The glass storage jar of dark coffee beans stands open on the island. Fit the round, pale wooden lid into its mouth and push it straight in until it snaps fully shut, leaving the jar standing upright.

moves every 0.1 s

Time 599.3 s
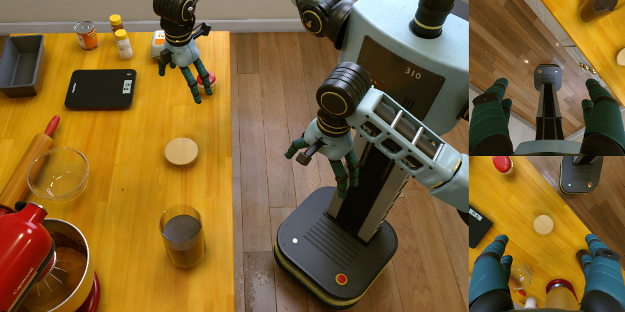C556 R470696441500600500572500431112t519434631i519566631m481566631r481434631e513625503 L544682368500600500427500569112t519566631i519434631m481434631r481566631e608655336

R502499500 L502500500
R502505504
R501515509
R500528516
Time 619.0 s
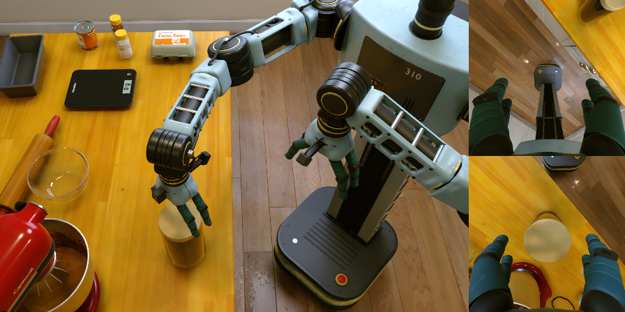C556 R472715364499600499572500431112t518434631i519567631m481566631r481434632e499673437 L544682368500600500427500569112t519566631i519434631m481434631r481566631e608655336

R520466526
R518476524e488493522
R513487517e492493516
hold
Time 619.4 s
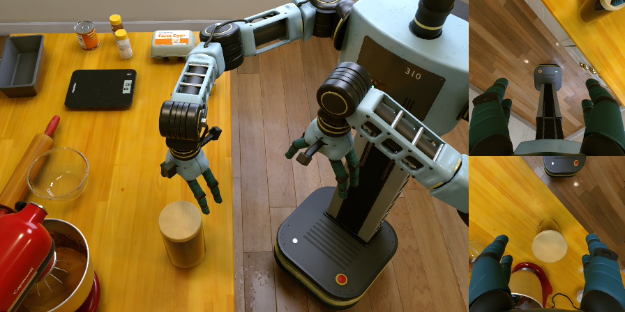C556 R477706372499600500572500431112t518434631i519567631m481566631r481434632e494671445 L544682368500600500427500569112t519566631i519434631m481434631r481566631e608655336

hold
hold
hold
R502499501
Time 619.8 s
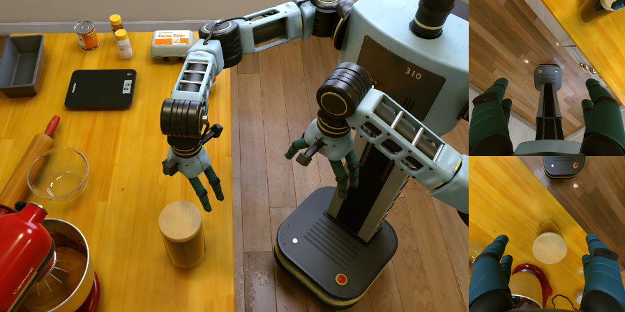C556 R478705373500600500572500431112t518434631i519567631m481566631r481434632e494670446 L544682368500600500427500569112t519566631i519434631m481434631r481566631e608655336

hold
hold
hold
hold
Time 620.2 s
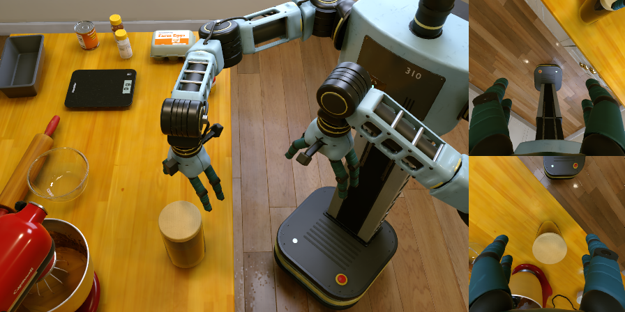C556 R478705373500600500572500431112t518434631i519567631m481566631r481434632e494670446 L544682368500600500427500569112t519566631i519434631m481434631r481566631e608655336

hold
hold
hold
hold
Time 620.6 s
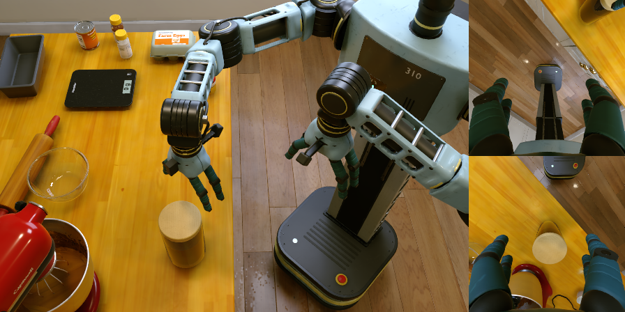C556 R478705373500600500572500431112t518434631i519567631m481566631r481434632e494670446 L544682368500600500427500569112t519566631i519434631m481434631r481566631e608655336

done
